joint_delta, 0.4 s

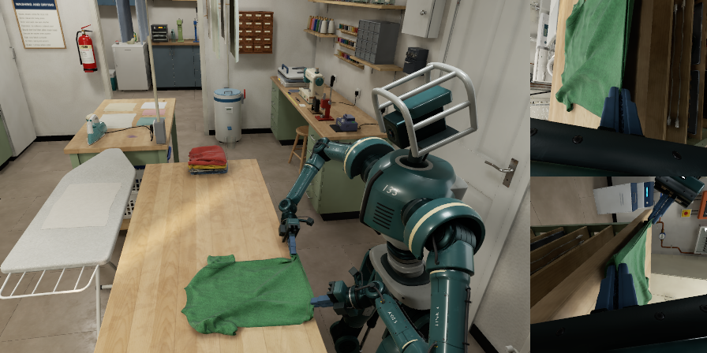R joints 29 76 -77 106 159 -41 138, 306 -203 912, 10 92 -38, -10 39 91, 2. L joints 30 49 -97 135 -32 -60 -1, 296 53 917, 70 -48 -53, -54 13 -83, 2. Torso joints 493. Base. Camera 622 845 1790, -17 -87 -46, -98 18 2

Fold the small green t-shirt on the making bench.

R493502494497503489506498 L486498491496477495495498 B500500500
